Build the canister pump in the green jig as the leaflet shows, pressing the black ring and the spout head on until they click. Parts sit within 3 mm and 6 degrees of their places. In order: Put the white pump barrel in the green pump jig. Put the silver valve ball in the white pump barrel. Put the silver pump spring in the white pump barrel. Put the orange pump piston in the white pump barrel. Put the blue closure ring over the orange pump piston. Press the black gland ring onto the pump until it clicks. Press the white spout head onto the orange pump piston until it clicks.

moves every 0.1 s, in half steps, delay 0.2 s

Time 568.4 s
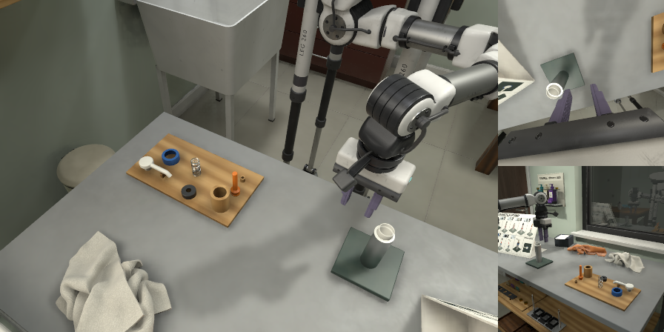C549 R550631337500600500419499559036e626584388

R404504559
R404502559
R404506562
R404508562
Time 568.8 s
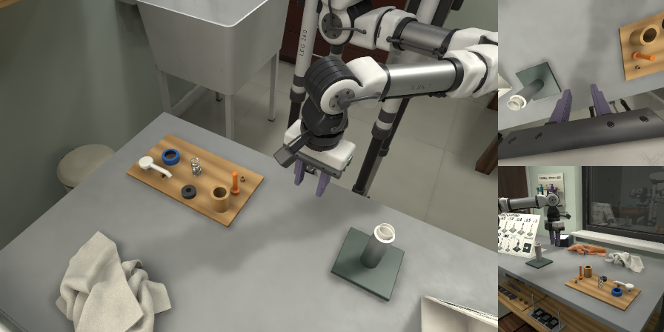C549 R528632351500600500419500559036e613582379

R404510562
R405510560
R405512560
R406512558
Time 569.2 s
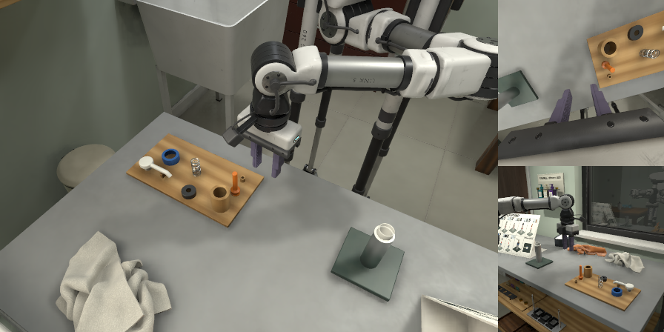C549 R510633362500600501419500559036e602580372

R406510558
R405508560
R405512560
R409522557
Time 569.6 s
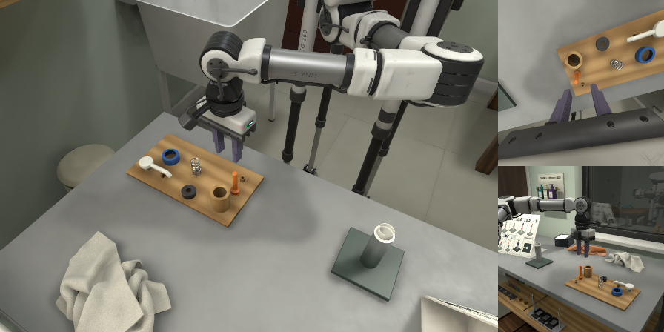C549 R490636375500600501419500559036e583579366

R429540543
R452556530
R475558514
R488550505
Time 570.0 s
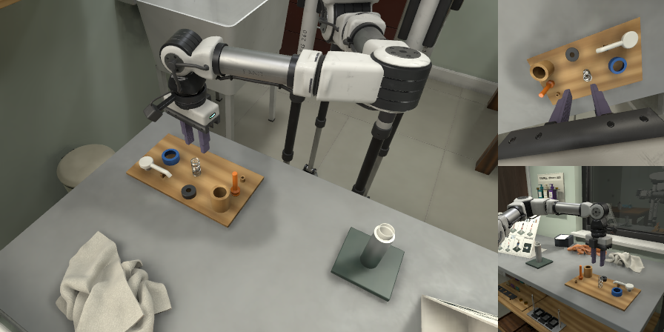C549 R472644386500600501419500559036e560582363

R496536503
R499524502
hold
hold
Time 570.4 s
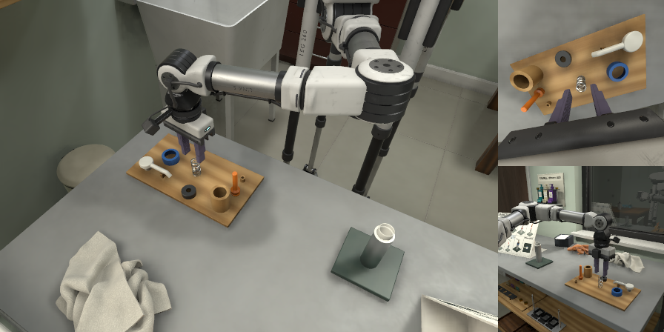C549 R471651387500600501419499559036e558585363

R502500501
hold
hold
hold
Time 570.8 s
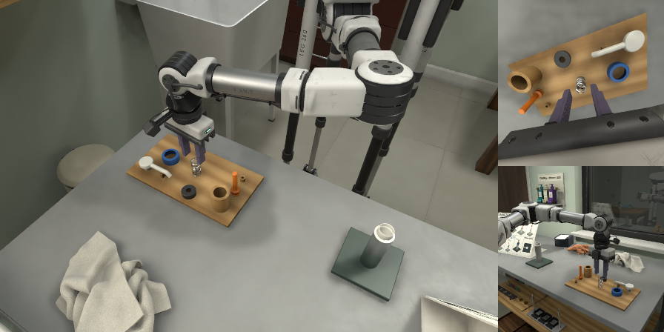C549 R471652387499600501419499559036e558586363

R500504500
R500508500
R502514501
R502518501
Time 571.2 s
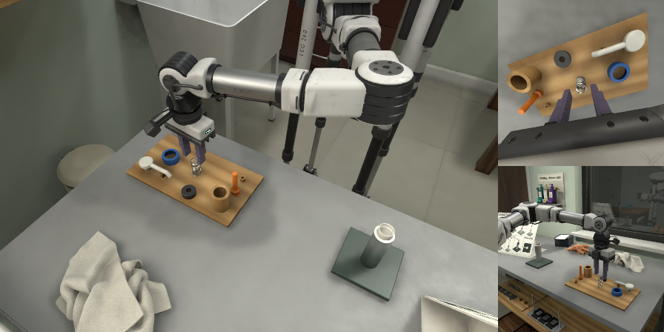C549 R471653387500600501419499559036e558586363

R502520501
R502520501
R501516503
R501510503
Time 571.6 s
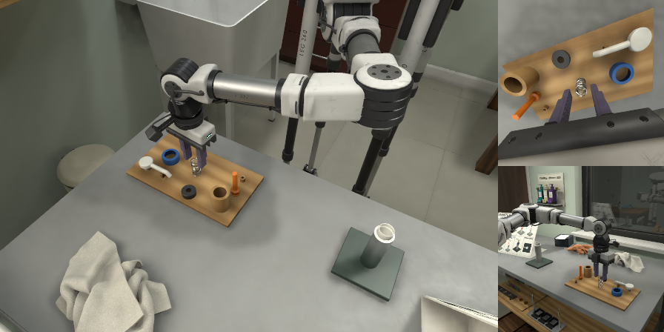C549 R471657387500600501419499559036e558588362

R502506501
R500502500
hold
hold
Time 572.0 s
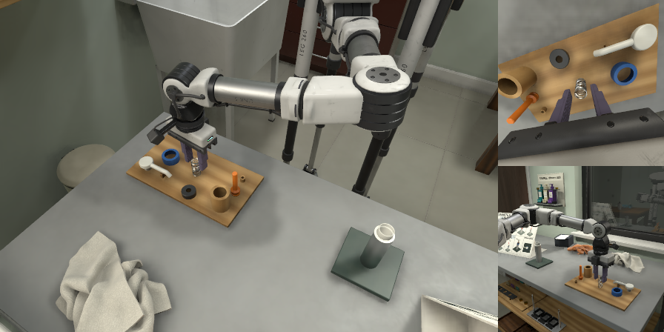C549 R472659387500600501419499559036e558589362

hold
R500500500499500502497
R500500500499500502496
hold
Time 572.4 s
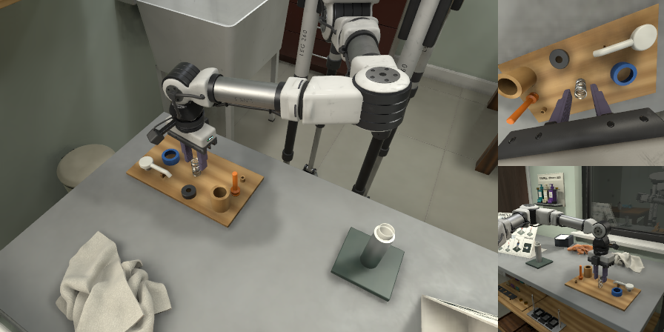C549 R471659387499600501419499559036e558589362

hold
R500500500501500498497
hold
R500500500500500500497
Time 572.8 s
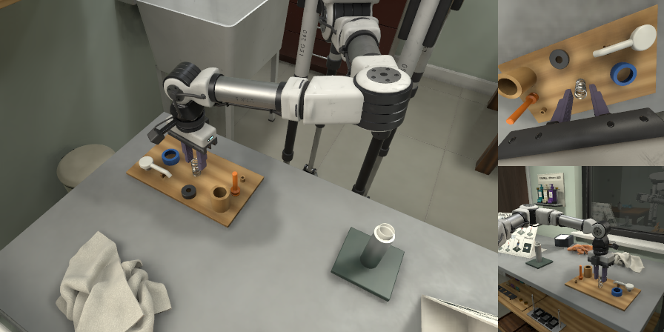C549 R472659387499600501419499559029e558589362

hold
R500500500500500500497
hold
R500500500500500500497
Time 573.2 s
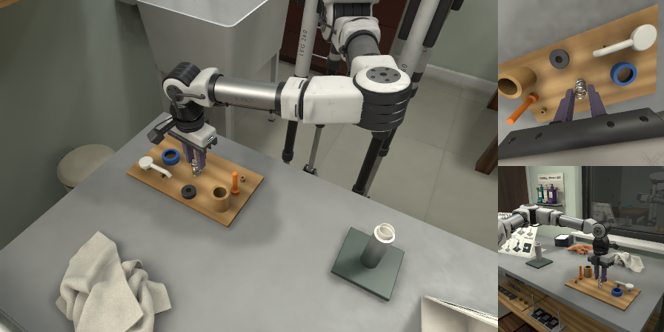C549 R472659387499600501419499559023e558589362

hold
R500500500500500500497
hold
hold
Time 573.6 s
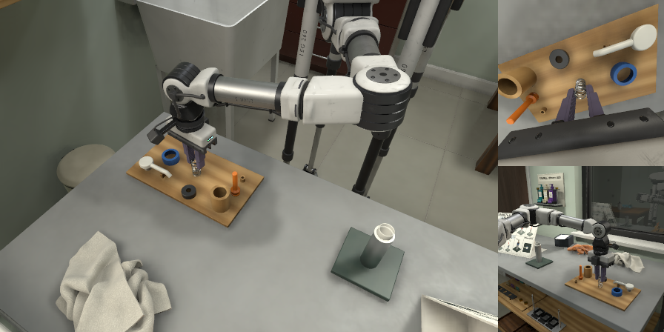C549 R472659387499600501419499559021e558589362

hold
R501494498
R501488498
R500474500
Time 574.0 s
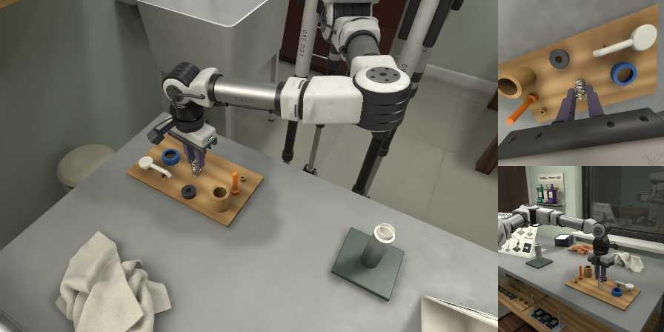C549 R472658387499600501419499559021e558589362

R500462500
R502448501
R503436499
R506422496
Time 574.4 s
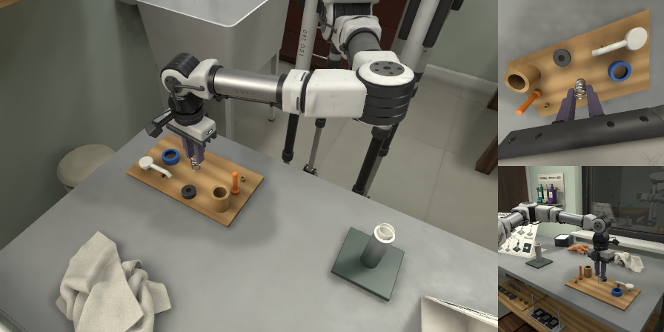C549 R472651387499600501419499559020e559585363

R513414491
R533416483
R552428472
R567446460
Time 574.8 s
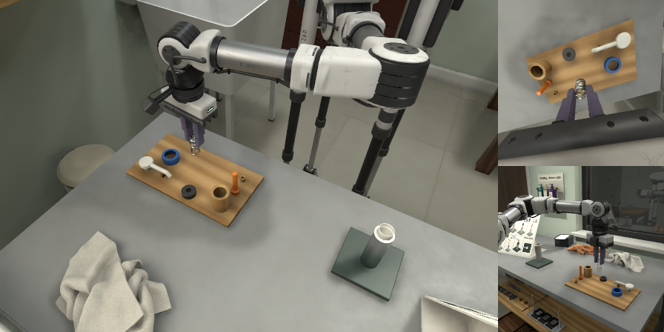C549 R474636386499600501419499559020e561579364

R576464451
R583482445
R586492444
R586496444
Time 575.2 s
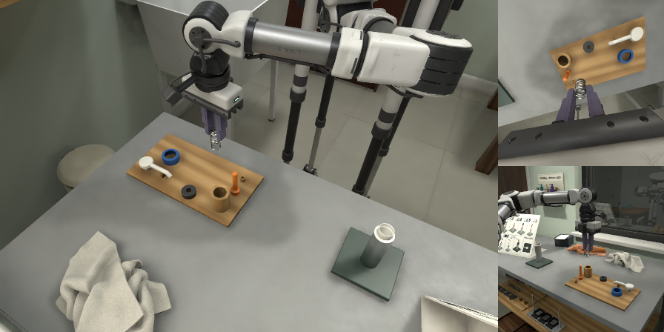C549 R491625376499600501419499559020e581575366

R585494446
R586492444
R587492443
R585492442
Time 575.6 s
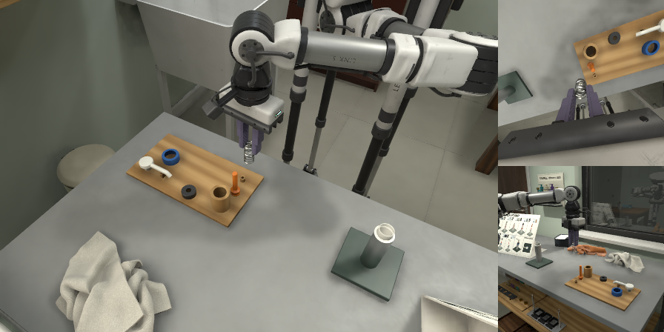C549 R509624364499600501419499559020e599577371

R584490443
R584488443
R584486443
R584490443
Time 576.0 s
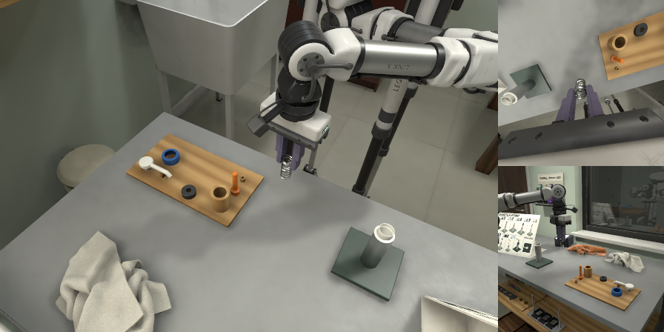C549 R527622352499600501419499559020e612580378

R583492445e542498532
R584494443e540472540
R586494444e533472537
R582494447e530488530
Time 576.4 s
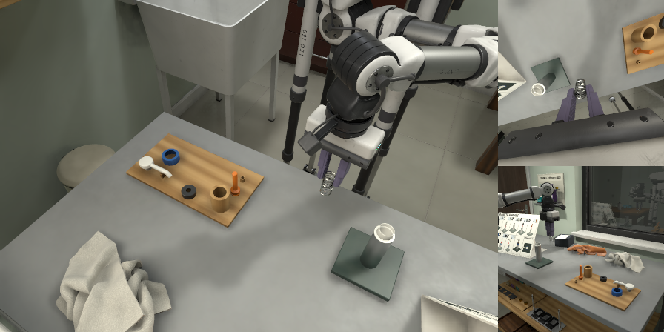C549 R542620342499600501419499559020e619581383

R577498449
R567504455
R557510466
R538522478
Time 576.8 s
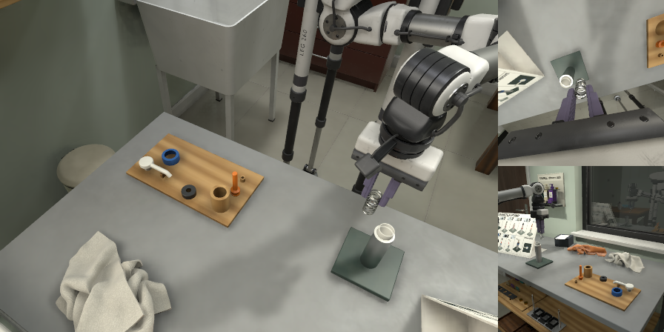C549 R561619330499600501419499559020e626578390

R521532490
R506528496
R503518499
hold
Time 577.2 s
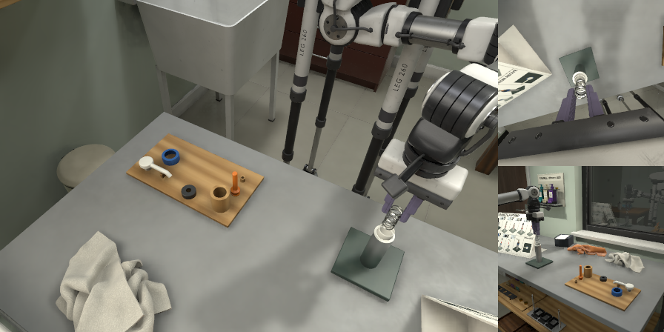C549 R566625327499600501419499559020e628581392

hold
hold
R502502501
R504502500
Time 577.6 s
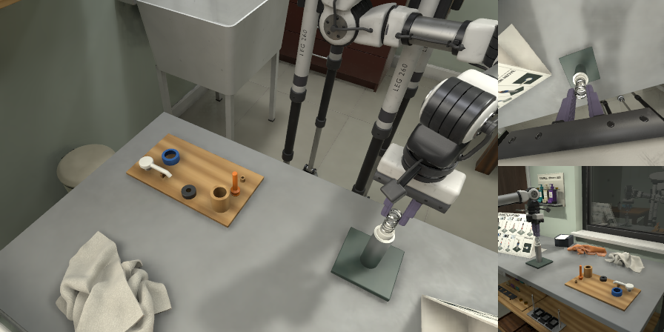C549 R566626327499600501419499559020e629582392

R504504500
R502506501
R500508500
R500510500
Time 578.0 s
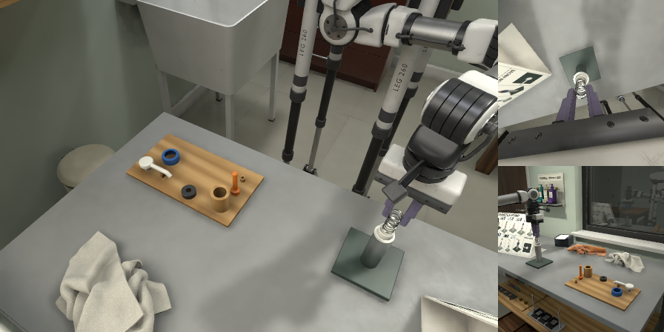C549 R567626327499600501419499559020e629582392

R500512500
R500514500
R500514500
R500516500
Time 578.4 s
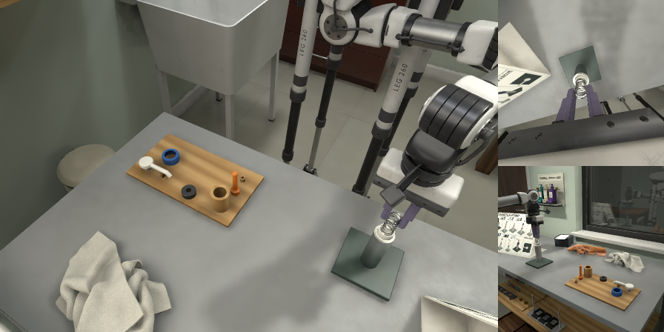C549 R567629327499600501419499559020e629584392

R500518500
R500520500
R500518500
R500514500
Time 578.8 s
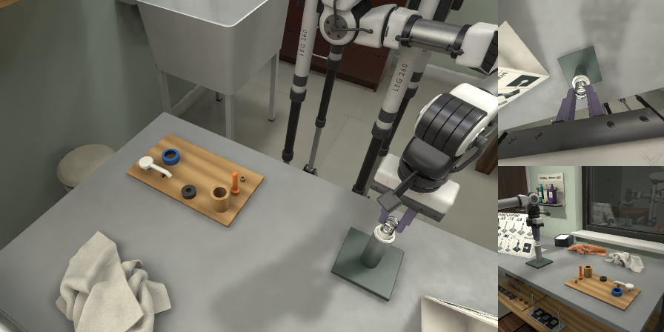C549 R567633327499600501419499559020e630585392

R500510500
R500508500
hold
hold
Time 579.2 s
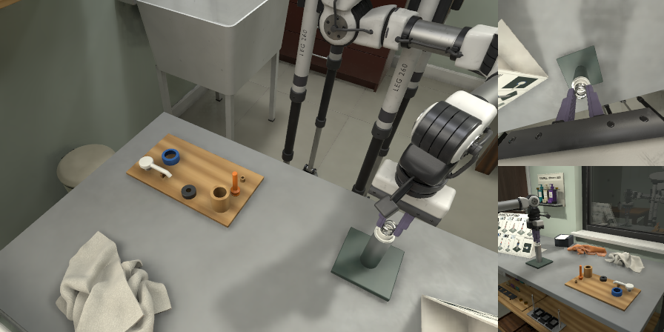C549 R567635327499600501419499559020e630587392

hold
R500500500500500500510
hold
hold
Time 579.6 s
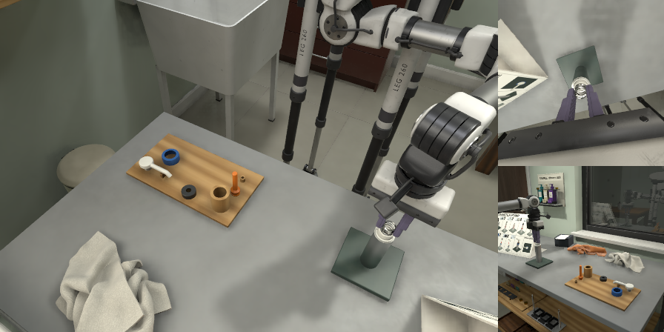C549 R567635327499600501419499559020e630587392

hold
hold
hold
hold
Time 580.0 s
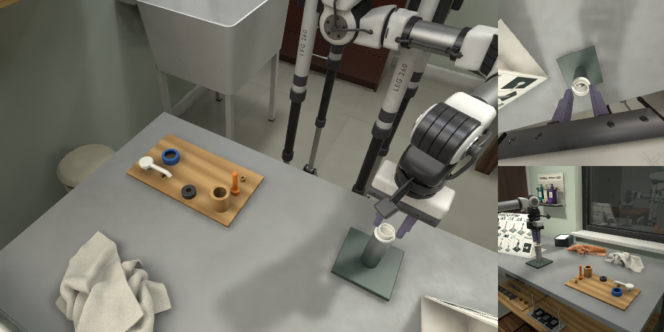C549 R567635327499600501419499559030e630587392

hold
R500492500
R500484500
R497470501
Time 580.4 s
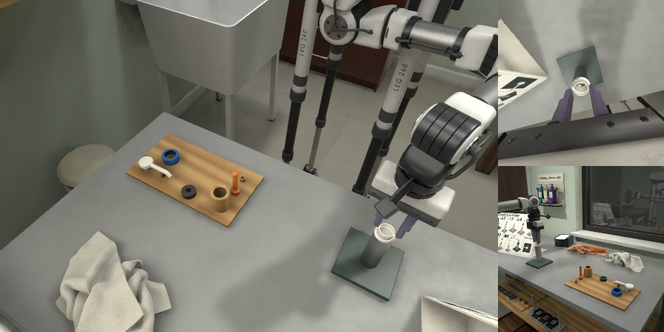C549 R567635327499600501419499559030e630587392

R490462506
R471470519
R450484533
R428494547
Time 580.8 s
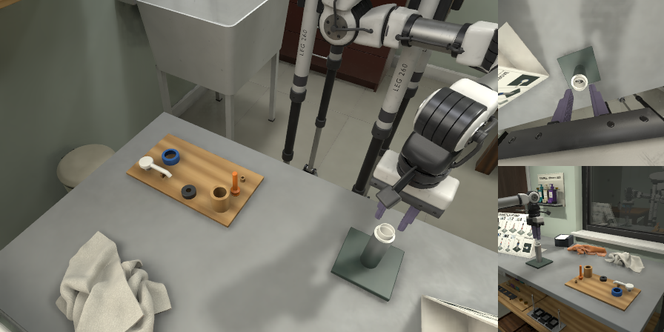C549 R564628329499600501419499559030e629583392

R414502556
R407508561
R404510562
R404510562
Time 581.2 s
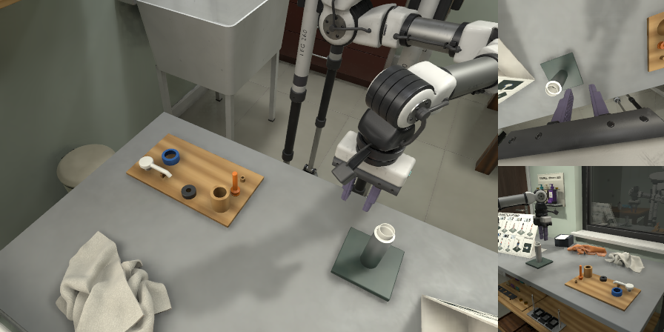C549 R547628340500600500419499559030e624581387

R404510562
R404510562
R405508560
R404508559
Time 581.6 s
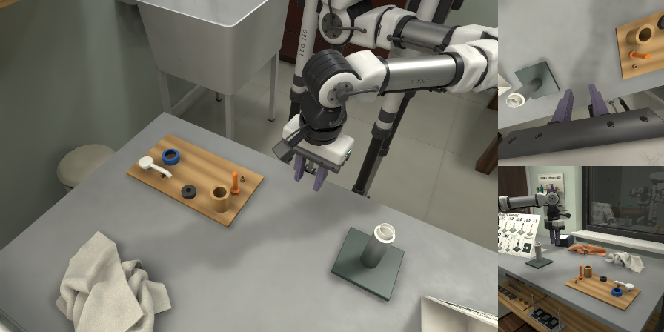C549 R530630351500600500419499559030e617580381

R404510559
R404514557
R411520554
R431534544
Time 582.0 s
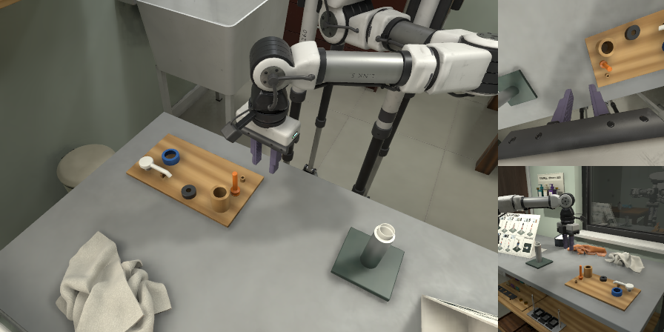C549 R507633365500600501419499559030e597578371

R454548530
R476552517
R492546507
R500532500
